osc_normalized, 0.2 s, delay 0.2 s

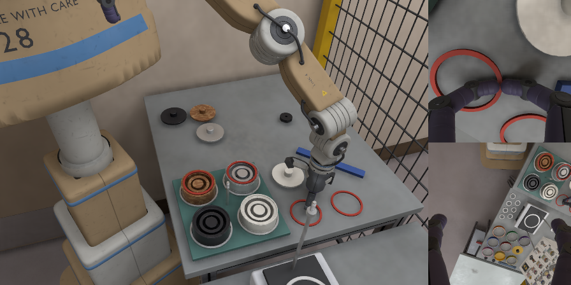R 282 -35 586, 0 0 -100, 0 100 0, 126, tips 0 -74 146, 0 74 147. L 399 426 -1, 0 0 -100, -44 90 0, 0, tips 0 9 131, 0 -8 131. Base. Camera 660 -111 740, -57 45 -69, 63 78 -1

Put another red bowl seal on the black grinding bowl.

[0.000, 0.000, 0.000, 0.000, 0.000, 0.000, -1.00, 0.000, 0.000, 0.000, 0.000, 0.000, 0.000, 0.001, -0.004, 0.057, 0.000, 0.000, 0.000, 1.00, 0.000, -0.016, -0.003, 0.000, 0.011, 0.000, 0.000, 0.000, 0.000]
